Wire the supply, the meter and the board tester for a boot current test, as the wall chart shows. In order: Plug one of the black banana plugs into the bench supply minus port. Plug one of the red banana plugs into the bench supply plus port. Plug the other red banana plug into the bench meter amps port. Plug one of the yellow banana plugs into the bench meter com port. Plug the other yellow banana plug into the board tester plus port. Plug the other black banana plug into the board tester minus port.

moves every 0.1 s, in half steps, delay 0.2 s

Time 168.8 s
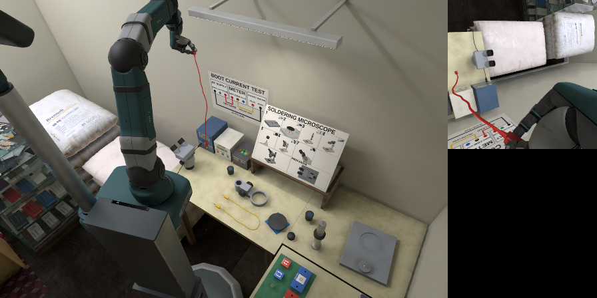C546 R452645537565571526424557531001t516535624i516557626m507545562e426592430

R487500501495468488500
R487498501495470488500
R487498501495468488500
R487498501495468488500
R486498499496468490500
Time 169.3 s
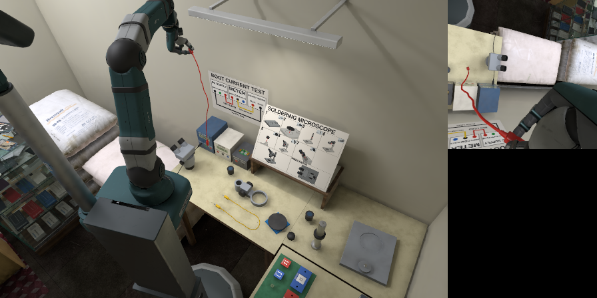C546 R448644539562565544426567505001t516535624i516557626m507545562e425591429

R486498499496468490500
R486498499495468488500
R484498500494468490500
R484498500494468490500
R484498500494468490500t500509498i502490497
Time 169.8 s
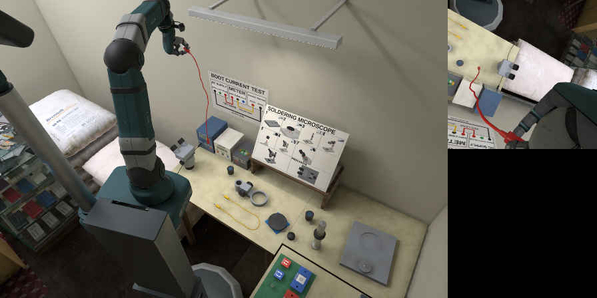C546 R444644539553561559435574481001t516535624i516557626m507545562e424591428

R486496499495472491500
R487496498496476493500
R490498498498482494500
R492498499497486497500
hold
